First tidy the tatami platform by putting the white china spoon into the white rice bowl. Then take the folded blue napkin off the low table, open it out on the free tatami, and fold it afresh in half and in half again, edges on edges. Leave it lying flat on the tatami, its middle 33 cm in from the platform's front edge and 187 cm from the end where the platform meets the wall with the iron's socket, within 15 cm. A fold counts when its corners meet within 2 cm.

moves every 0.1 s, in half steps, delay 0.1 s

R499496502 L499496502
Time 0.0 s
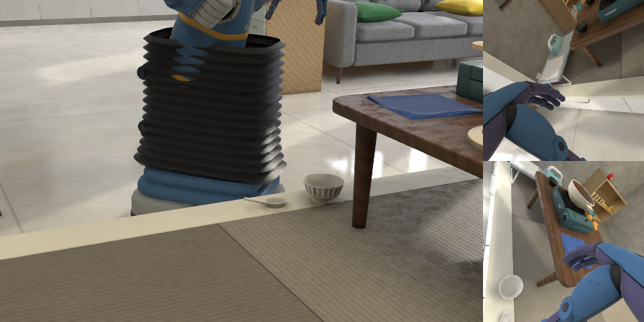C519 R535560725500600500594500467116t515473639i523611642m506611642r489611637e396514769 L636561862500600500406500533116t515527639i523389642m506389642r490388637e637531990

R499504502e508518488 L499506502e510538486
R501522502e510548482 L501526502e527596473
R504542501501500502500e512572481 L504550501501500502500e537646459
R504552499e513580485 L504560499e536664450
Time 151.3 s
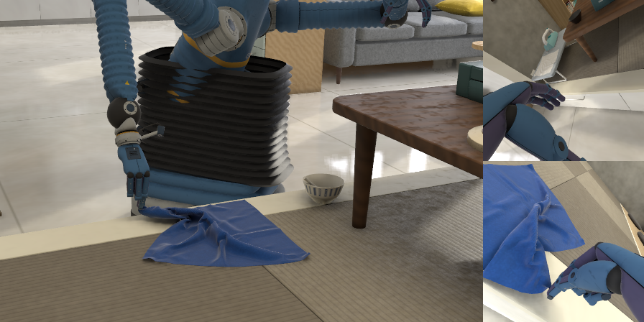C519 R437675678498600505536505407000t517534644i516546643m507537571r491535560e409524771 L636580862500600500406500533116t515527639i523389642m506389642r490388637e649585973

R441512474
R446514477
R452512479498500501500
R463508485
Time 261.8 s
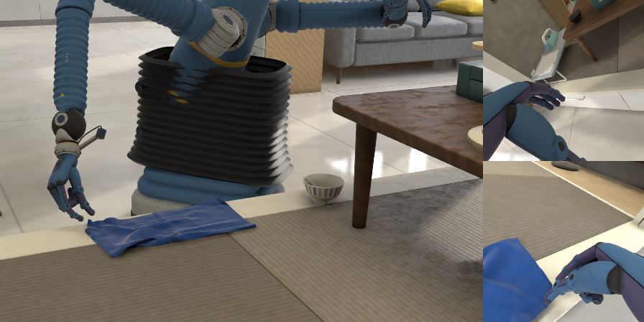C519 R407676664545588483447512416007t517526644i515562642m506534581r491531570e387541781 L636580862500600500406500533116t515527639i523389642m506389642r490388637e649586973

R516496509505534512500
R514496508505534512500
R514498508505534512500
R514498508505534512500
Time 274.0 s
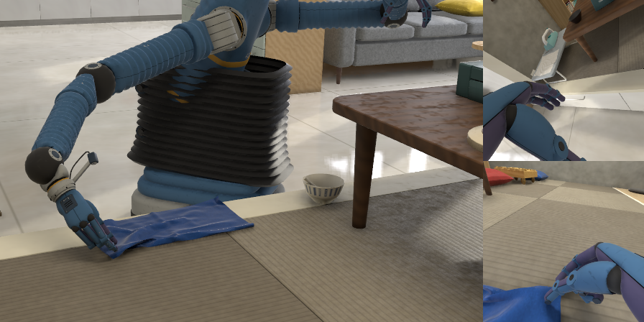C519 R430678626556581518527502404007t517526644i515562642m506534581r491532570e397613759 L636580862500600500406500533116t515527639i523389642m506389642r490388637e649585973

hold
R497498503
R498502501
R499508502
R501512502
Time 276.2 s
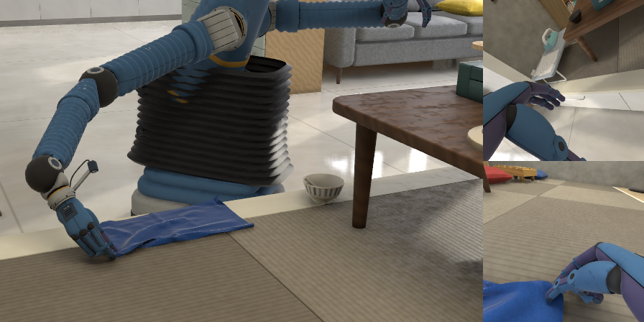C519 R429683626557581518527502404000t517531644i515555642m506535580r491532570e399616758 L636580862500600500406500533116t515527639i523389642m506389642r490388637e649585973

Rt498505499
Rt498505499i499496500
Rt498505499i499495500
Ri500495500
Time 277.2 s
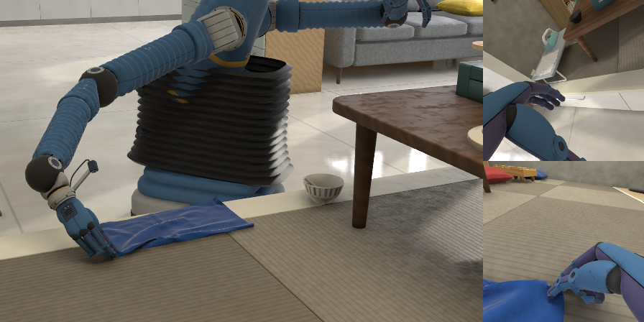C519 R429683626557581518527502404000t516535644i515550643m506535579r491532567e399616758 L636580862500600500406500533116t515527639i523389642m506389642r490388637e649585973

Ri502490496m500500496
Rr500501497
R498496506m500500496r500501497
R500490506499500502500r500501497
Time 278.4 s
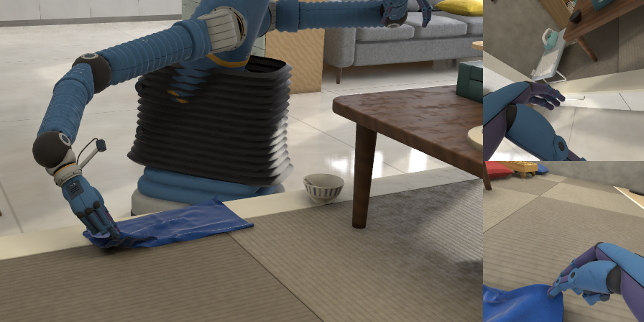C519 R431671628550584519527505404000t517535644i515550643m506536574r491534562e393607761 L636580862500600500406500533116t515527639i523389642m506389642r490388637e649585973

Rm500499498
Rr500500501
hold
R501494502
R505484506499500502500
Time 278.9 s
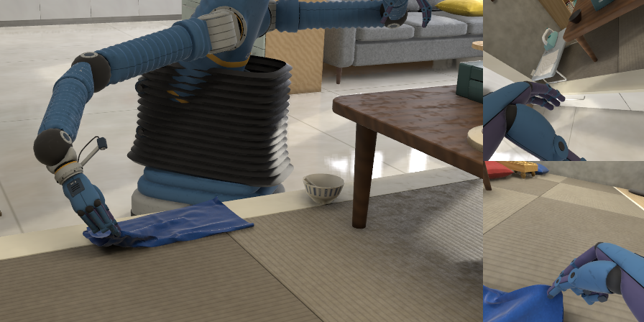C519 R432670628550585518527505404000t517535644i515550643m506536574r491533564e393606761 L636580862500600500406500533116t515527639i523389642m506389642r490388637e649585973

R512470510498500506500
R526448516496500513500
R541430525494502519500e477426514
R550422530494502521500e479416515
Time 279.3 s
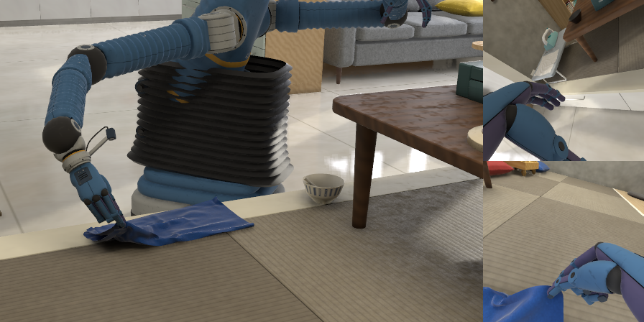C519 R435663630544588517526505404000t517535644i515550643m506536574r491533564e390601763 L636580862500600500406500533116t515527639i523389642m506389642r490388637e649585973

R557424532496502522500t498506499i500493497e488418511
R562428531496502522500t498507499i500492497m500500497r500500499
R563440534495504524500t499508499i501491496m500500496r500501498
R573446537495504524500t499509499r500501497
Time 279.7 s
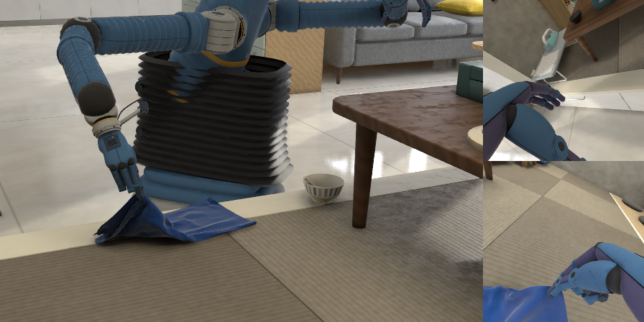C519 R446649636529595512523506403000t516535644i514550643m506536574r491533563e386582767 L636580862500600500406500533116t515527639i523389642m506389642r490388637e649585973

R576450540495504524500t499510499i502490496r500501497
R578460540494504525500m500500496r500501497
R580472541494504527500e536436484
R583484542496504528500e543452475
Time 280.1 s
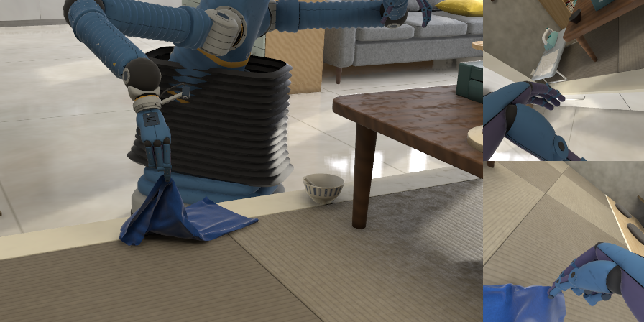C519 R462641643511599508519505402000t516535644i515550643m506536572r491535559e389564768 L636580862500600500406500533116t515527639i523389642m506389642r490388637e649585973

R585492542496504528500m501500496r500501499e549462469
R585502542496504528500e553476464
R583512542496504528500e554490458
R580524539496504526500e559506451
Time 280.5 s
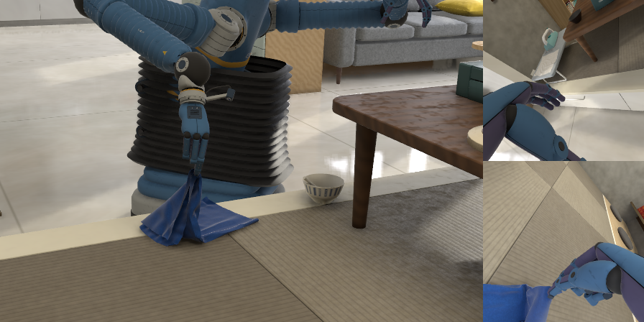C519 R478641652491599504515506401000t516535644i515550643m507536572r491536558e397554763 L636580862500600500406500533116t515527639i523389642m506389642r490388637e649585973

R576534538496504526500e559516449
R571546536497504524500e562528448
R565552534497504524500e562538448
R556554529497504522500
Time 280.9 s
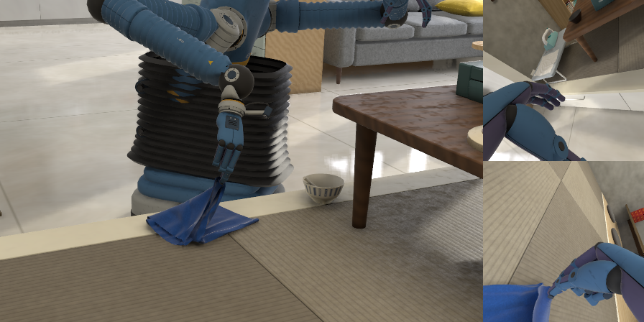C519 R493649659473596502511505401000t516535644i515550643m507536572r491536558e408556754 L636580862500600500406500533116t515527639i523389642m506389642r490388637e649585973

R550552528498502520500t499509499i501491496
R543554523499502518500t499508499r500499500
R537554522499502516500t499505500i501494498r500499502
R532554518498504514500m500500498r500498503
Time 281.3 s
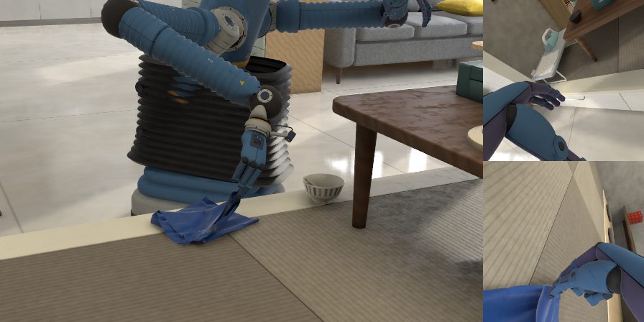C519 R503661664460591502508505400000t516535644i515550643m507536572r491536558e419564745 L636580862500600500406500533116t515527639i523389642m506389642r490388637e649585973

R529550515498504512500m500499499r500498504
R522538511499502510500m500499500
R512522508
R505506506499500502500r500500501
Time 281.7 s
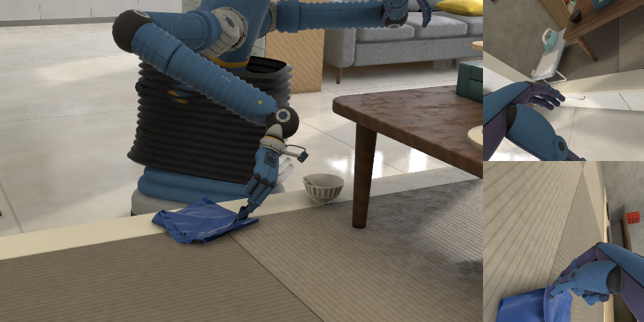C519 R508672667452588502505505400000t517535644i515550643m506535572r491533562e427573740 L637580862500600500406500533116t515527639i523389642m506389642r490388637e649585973

hold
Rm501500500
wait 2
R500498506500502500500
R505500512500504500500
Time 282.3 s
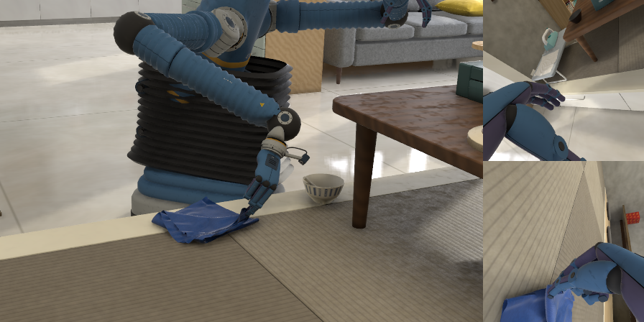C519 R508672667452588502505505400000t517535644i515550643m507535573r491533563e428574739 L636580862500600500406500533116t515527639i523389642m506389642r490388637e649585973

R510506522498508499500
R514510531499510498500
R515514534501512498500
R513514533501512498500
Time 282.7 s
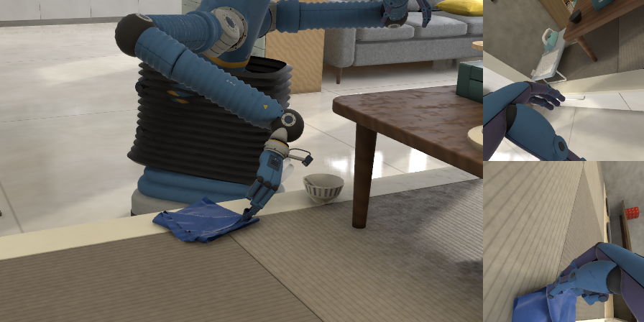C519 R510674672453588504500505400000t517535644i515550643m507535573r491533563e430575739 L636580862500600500406500533116t515527639i523389642m506389642r490388637e649585973

R514516531501512498500
R511516526501512498500
R507512519501508498500
R502506513501506498500
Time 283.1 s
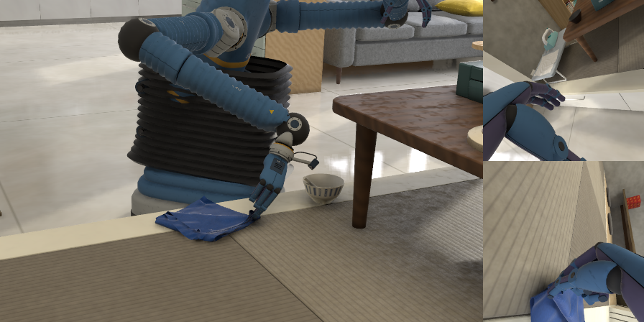C519 R513679678455589508492505400000t517535644i515550643m507535573r491533563e432578737 L636580862500600500406500533116t515527639i523389642m506389642r490388637e649585973

R502500507
hold
hold
hold
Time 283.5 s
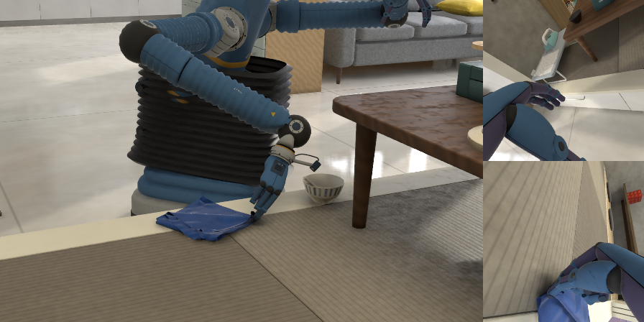C519 R514680679455589510489506401000t517535644i515550643m507535573r491533563e432579737 L636580862500600500406500533116t515527639i523389642m506389642r490388637e649585973

R500488500498500499500
R498480499
R496466499499502498500
R496456499501504498500
R503458505501508498500
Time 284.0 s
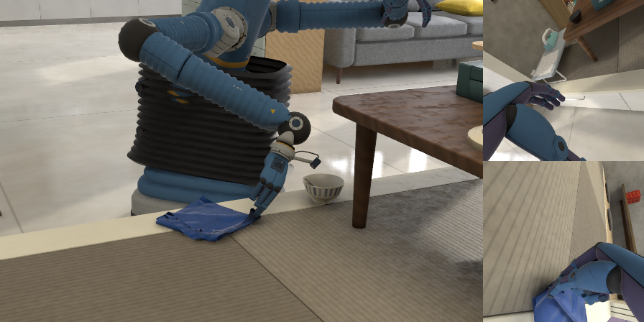C519 R514677679456589509489505401000t517535644i515550643m507535573r491533563e431578738 L636580862500600500406500533116t515527639i523389642m506389642r490388637e649585973

R509470513501508498500
R512494516500506500500
R510514516500506500500
R507528512500506500500
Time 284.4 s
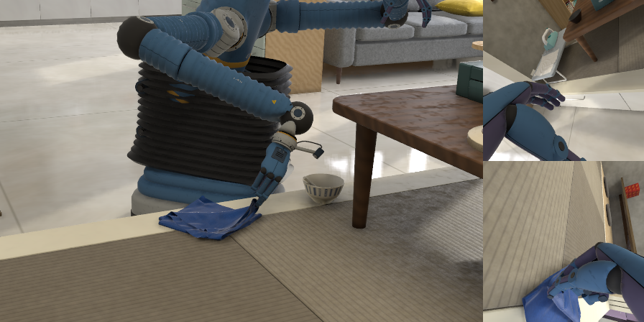C519 R515672681458590512484505401000t517535644i515550643m507535573r491533563e431577738 L636580862500600500406500533116t515527639i523389642m506389642r490388637e649585973

R502530509
R500524506
R499514504
R499504502
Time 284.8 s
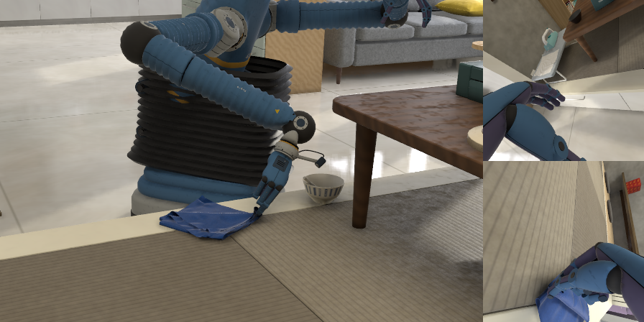C519 R516679683458590513481505402000t517535644i515550643m507535573r491533563e433580737 L636580862500600500406500533116t515527639i523389642m506389642r490388637e649585973

hold
R499494502498502499500
hold
R500496500500500500500
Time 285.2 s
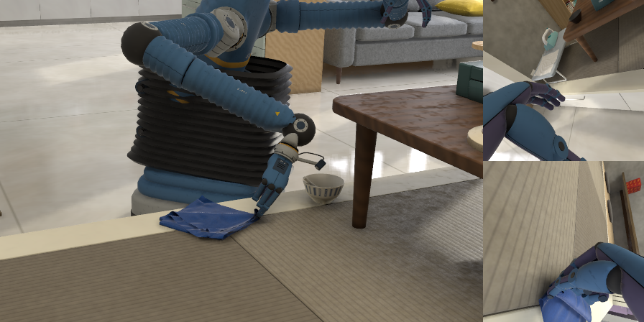C519 R516680683458590513481505402000t517535644i515550643m507535573r491533563e434580736 L636580862500600500406500533116t515527639i523389642m506389642r490388637e649585973

R500496500r500500501
R499498502t498500500i500498498m500500502r500499502
Rt498493501i500505499m500500503r500498505
R499498502t498488501i500510499r500498506
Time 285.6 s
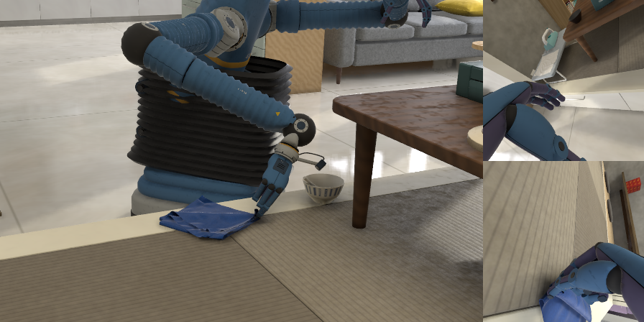C519 R516680683458590513481505402000t517535644i515550643m507535573r491533564e434581736 L636580862500600500406500533116t515527639i523389642m506389642r490388637e649585973

R500498500t498488500m500500503r500499505
Rt498492500m500500503
R499496502m500500503
Rm500500503
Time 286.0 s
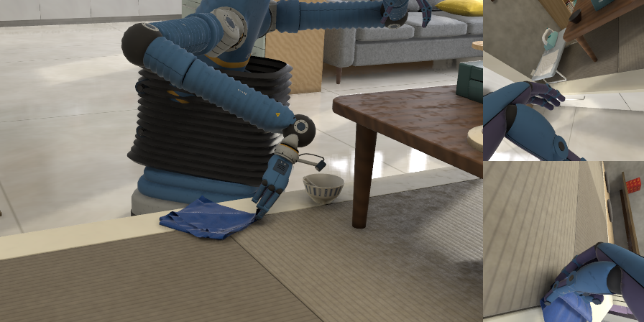C519 R516680683458590513481505402008t516524645i515560642m506533576r491531570e434581736 L636580862500600500406500533116t515527639i523389642m506389642r490388637e649585973

hold
Rt499499500
hold
Ri500501500
R498486499499502498500t499495500i500504500
R496472499498502493500t499491500i500507500
R488454490496506486500t499490499i500508500e478482510
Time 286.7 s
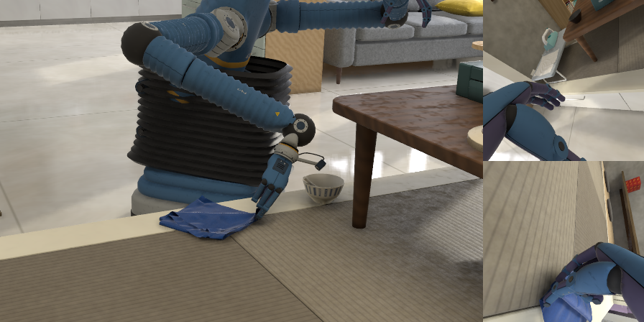C519 R516679683459590513480505402012t516521645i515563642m506532578r491531570e434580736 L636580862500600500406500533116t515527639i523389642m506389642r490388637e649585973

R478442483494512477500e463470518
R470450474492516472500m501502502
R464470468489520474500t498497500
R460488465489520474500
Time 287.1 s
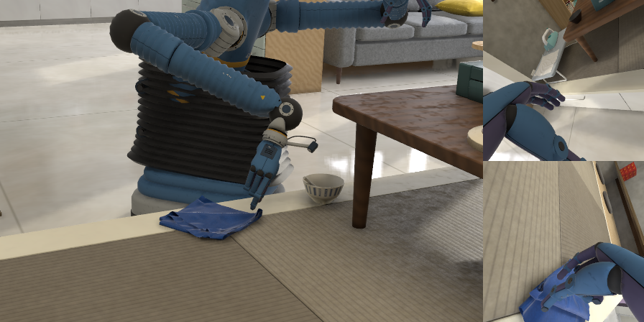C519 R512670678475596511472504404021t517515644i515570642m506533579r491531570e426573741 L636580862500600500405500533116t515527639i523389642m506389642r490388637e649585973

R459494463489520474500
R459494463487522473500
R458496464487522473500
R458496464489520474500m500501501
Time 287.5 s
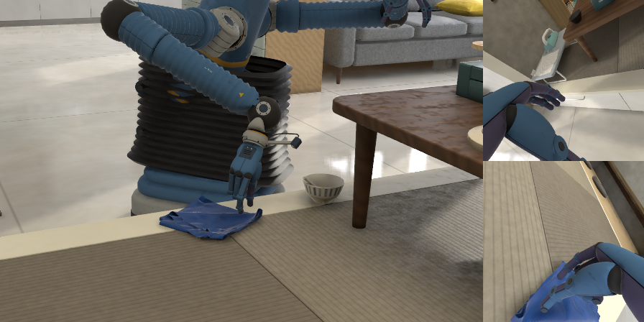C519 R505670670495600505458503409022t517514645i515570642m507533579r491531570e419566745 L636580862500600500406500533116t515527639i523389642m506389642r490388637e649585973

R458498464489520474500
R466498469490518478500
R477496480492512485500t499499499m500501502
R486496490496506493500
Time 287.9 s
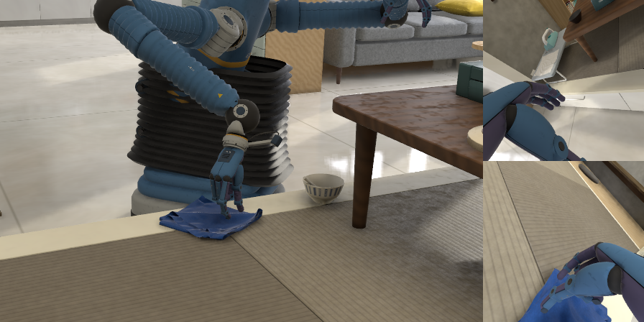C519 R498671662512599498447505415023t516514645i515570642m506533579r491531570e414562749 L636580862500600500406500533116t515527639i523389642m506389642r490388637e649585973

hold
Rm500501501
Rt498497499
hold
R499496502t498497500
R501504502500502500500
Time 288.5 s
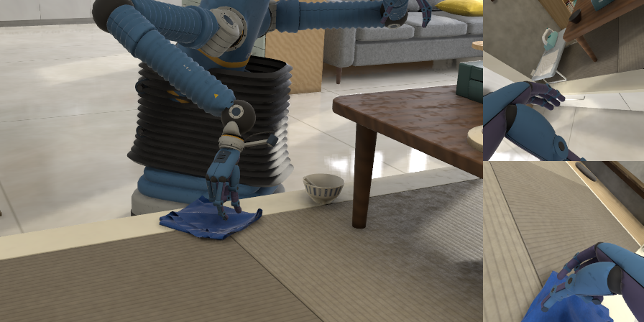C519 R497671661514599497446505416022t517515644i515570642m506534580r491531570e413561750 L636580862500600500406500533116t515527639i523389642m506389642r490388637e649585973

R501514502498504499500
R501528504498508499500
R501536504498508501500
R501534502499506502500
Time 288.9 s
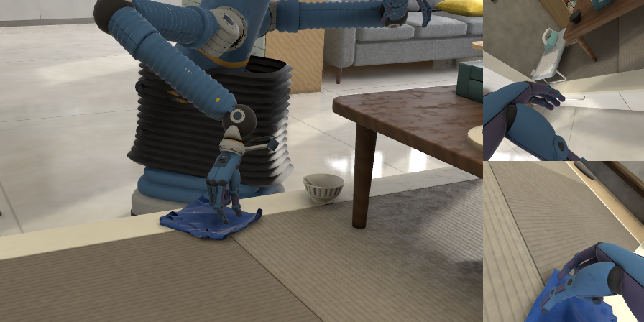C519 R498675662514599496443505418024t516513644i515570642m506534580r491531570e414563749 L636580862500600500406500533116t515527639i523389642m506389642r490388637e649585973

R499528502
R499518502
R499508502
R499500502
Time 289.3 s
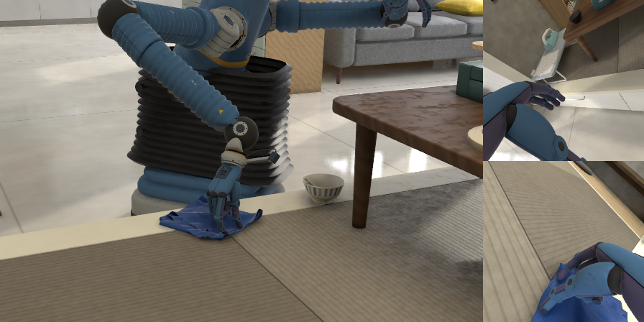C519 R498682662513599495441504419024t516513644i515570642m506534580r491531570e417565746 L636580862500600500406500533116t515527639i523389642m506389642r490388637e649585973

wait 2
Rt498500499
hold
R502498501498498499500i499500500
R507498498500496500500
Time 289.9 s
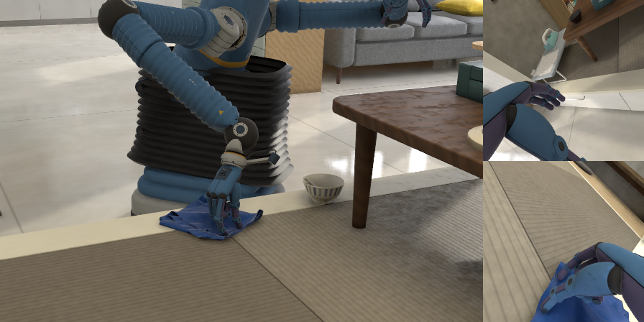C519 R498682662514599495441504419023t516514644i515570642m506534580r491531570e417565746 L636580862500600500406500533116t515527639i523389642m506389642r490388637e649585973

R515498492500492500500t497498499
R524498484500486500500e514524488
R529498480500482500500e515530486
R532498478498480499500t498497499m501500500
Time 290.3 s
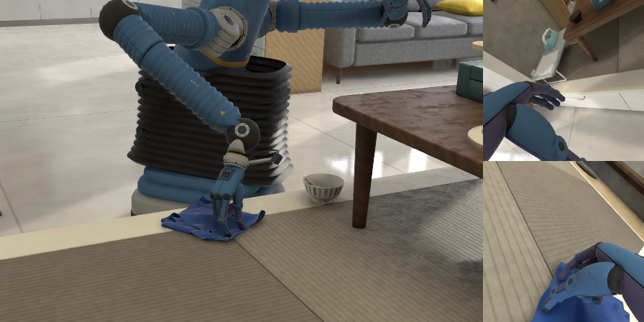C519 R501682660514599496446504416023t515514644i514570642m506534580r491531570e418567745 L636580862500600500406500533116t515527639i523389642m506389642r490388637e649585973

R533498481498480499500i501501501
R531498480500482500500t499496500
R528498483500486500500
R520498489498490499500i500501500
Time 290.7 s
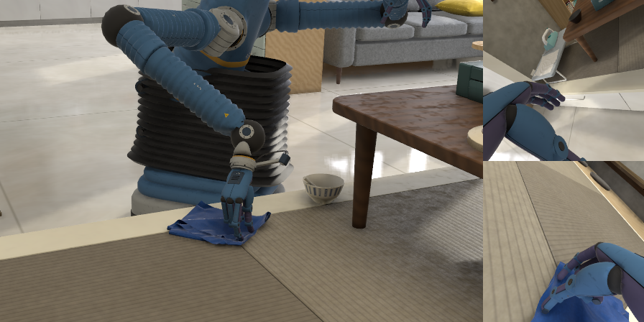C519 R507682656514599498457504410024t515513644i515570642m506534580r491531570e420571743 L636580862500600500406500533116t515527639i523389642m506389642r490388637e649585973

R510498495498494499500
Rt498499499i500502500
hold
Rt498500500
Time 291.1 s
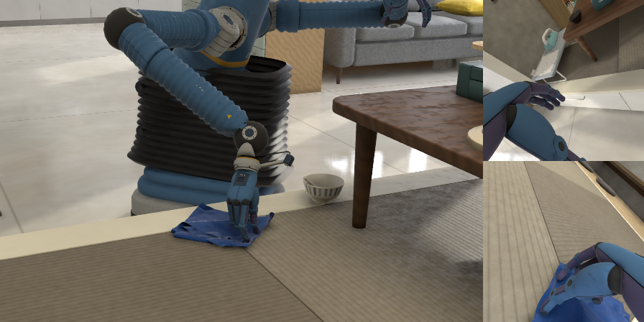C519 R510682654514599498462504408025t515511644i515569642m506534580r491531570e421572743 L636580862500600500406500533116t515527639i523389642m506389642r490388637e649585973

Rt498500500
hold
R501490502i500502501
R501474502
R499450498501502502500i500501500
R497428491507508506500t499501500i500499500
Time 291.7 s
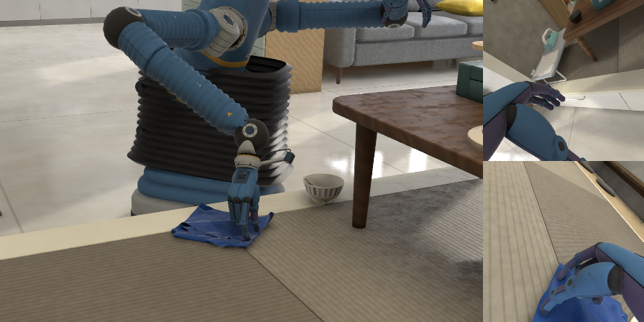C519 R510679654514599498462504408026t515512644i515571643m506534580r491531570e421571743 L636580862500600500406500533116t515527639i523389642m506389642r490388637e649585973

R494434484511516512500i500499499
R494460477514522517500
R495482474515526519500t499500500
R495490474515528519500
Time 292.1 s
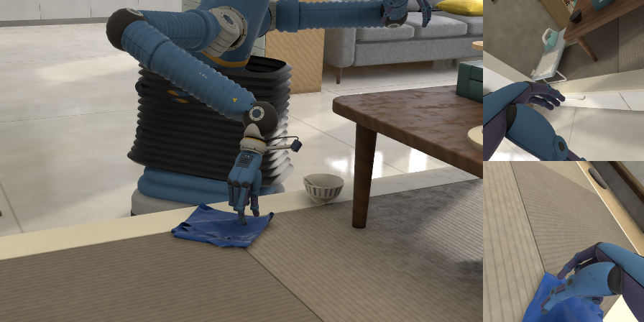C519 R509669650505600505450507414024t516513644i515570642m506534580r491531570e423572742 L636580862500600500406500533116t515527639i523389642m506389642r490388637e649585973

R493490475515526519500
R491488474515526519500
R491488474515526519500
R493490475515526519500
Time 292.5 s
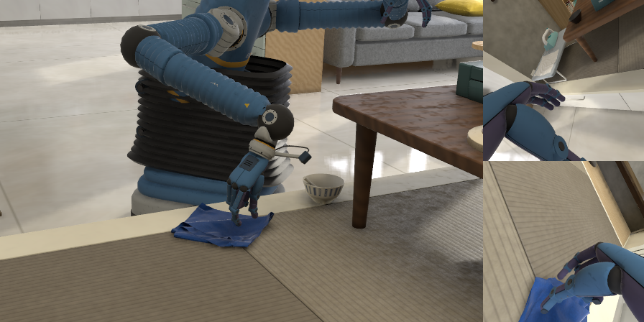C519 R506667645494598517433509426024t516513644i515570642m506534580r491531570e433582736 L636580862500600500406500533116t515527639i523389642m506389642r490388637e649585973

R494492473515526519500
R492492472515526519500
R492494479513522519500
R495494488509514513500
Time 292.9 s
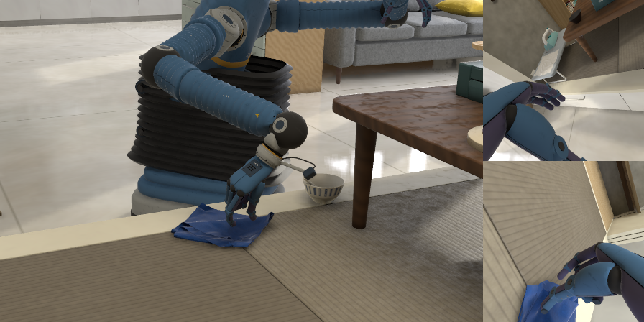C519 R504666640486594530419507441024t516513644i515570642m506534580r491531570e447595732 L636580862500600500406500533116t515527639i523389642m506389642r490388637e649585973

R497494495504508507500
hold
hold
hold
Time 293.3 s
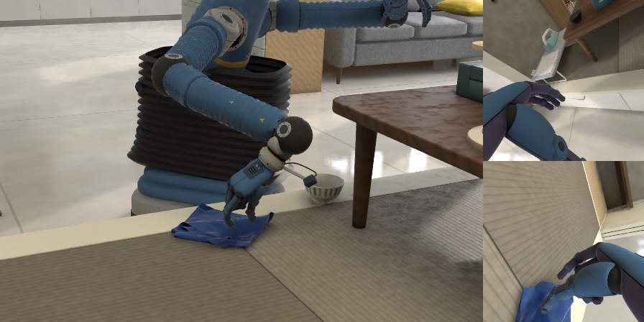C519 R504666639484593534416505446024t516513644i515570642m506534580r491531570e454600730 L636580862500600500406500533116t515527639i523389642m506389642r490388637e649585973

R499500504503498503500t499502500i500499500
R500506508507496506500t499505500i500495500
R501518517515494511500i500492500
R499526523523492515500t499505500i500496500
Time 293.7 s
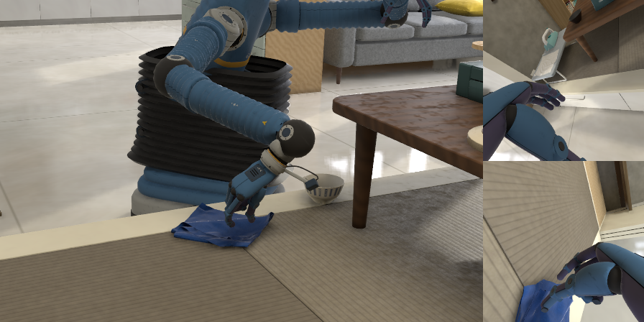C519 R504668640480591537417505445020t517516644i515567642m507535580r491531570e456601730 L636580862500600500406500533116t515527639i523389642m506389642r490388637e649585973

R500532527526490518500t498505500i500496500
R500532527524488518500t498505500i500497500
R500524521519492514500t498503500m500499499r500500499e545524497
R498512512512496510500t498504500i500497499m500499497r500501497
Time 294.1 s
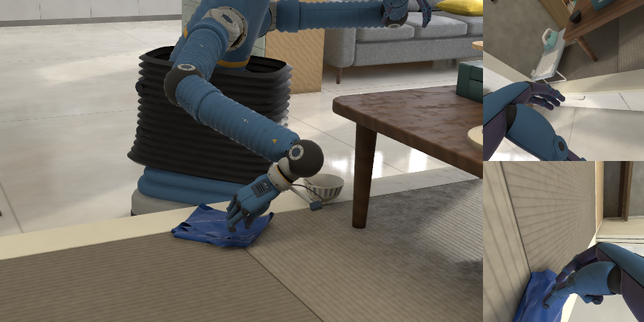C519 R503675646467580551420505440014t517520645i515562642m507535580r491531570e463607730 L636580862500600500406500533116t515527639i523389642m506389642r490388637e649585973

R500500506t499502500i500499500m500499500r500500501
R499498504502498501500t499503500i500498499m500499500r500500501
Rt499501500i500501501m500499501
R499496502t499503500i500499500
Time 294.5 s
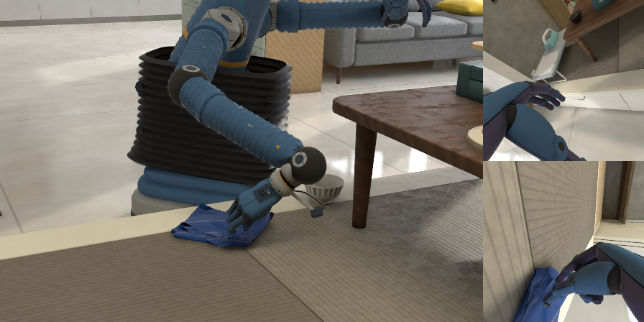C519 R503676647463576553421505439011t516521645i515560641m506535579r491531570e465607730 L636580862500600500406500533116t515527639i523389642m506389642r490388637e649585973

Rt499504500i500498500m500499498r500501497
R499494502t499500499i499500500m500499501r500500501
Rt499500499i500501500m500499502r500500501
hold
hold
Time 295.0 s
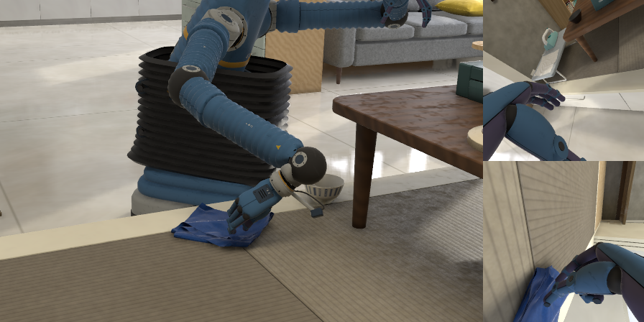C519 R503676647464576553421505439010t516523644i515561642m506535580r491532570e465607730 L636580862500600500406500533116t515527639i523389642m506389642r490388637e649585973

R499498502
R499502502
R498510501
R498514501
R498516501
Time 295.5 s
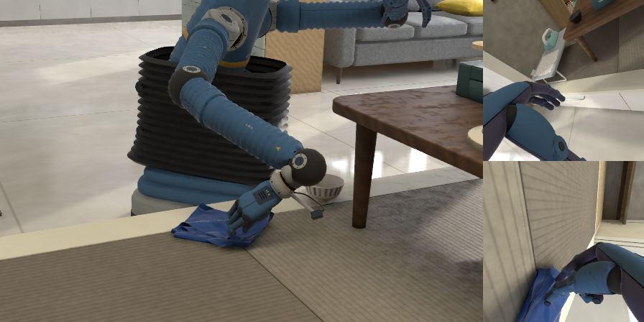C519 R503677647464576553421505439009t517524644i516561642m506535581r491532570e466608730 L636580862500600500406500533116t515527639i523389642m506389642r490388637e649585973

R498516501
R498512501
R499506502
hold
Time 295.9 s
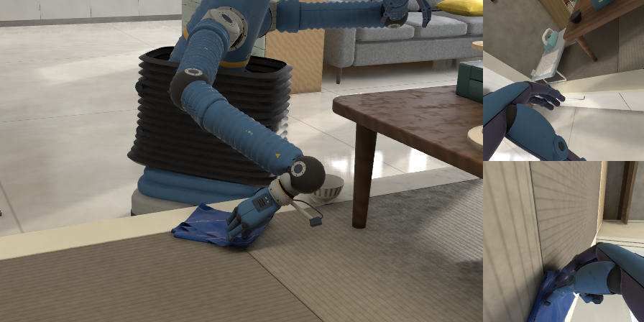C519 R503681646464576553421505439009t517524644i516561642m506535581r491532570e467610730 L636580862500600500406500533116t515527639i523389642m506389642r490388637e649585973

Rt498499500m500499500
Rt498498500i499500501
hold
R499496502
Rt499502500i500497500
Rt499505500i500494500
Ri500494500
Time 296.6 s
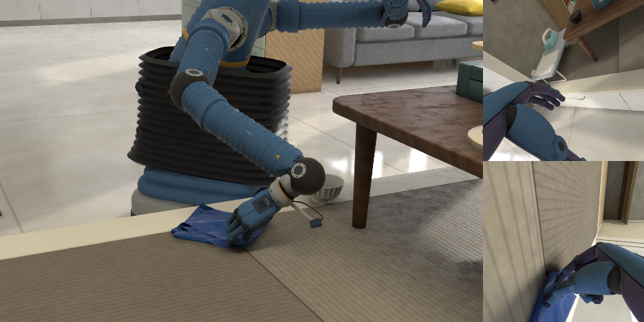C519 R503682646464576553421505439010t516522645i515561643m506534580r491532570e467610730 L636580862500600500406500533116t515527639i523389642m506389642r490388637e649585973

Ri500493499
Rt499504499i500493499
Ri500494499
Rt499505500i500495500
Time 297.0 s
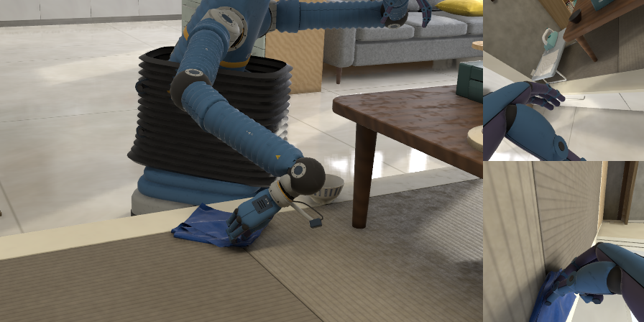C519 R503682646464576553421505439004t516525644i515553642m506535580r491532570e467610730 L636580862500600500406500533116t515527639i523389642m506389642r490388637e649585973

Rt499505500i500495500
Ri500495500
Ri500495500
Rt499504499i500495500
